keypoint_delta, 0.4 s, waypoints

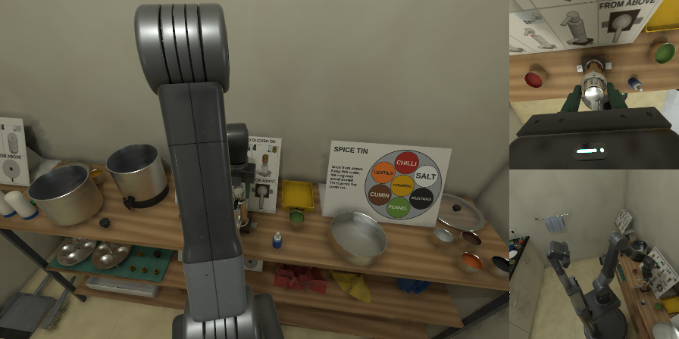R -53 579 558, 0 100 0, 99 0 -14, 48. Base. Camera 1531, 0 65 76, 100 0 0

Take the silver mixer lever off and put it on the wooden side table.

R500500500522501496478501503 B500500500
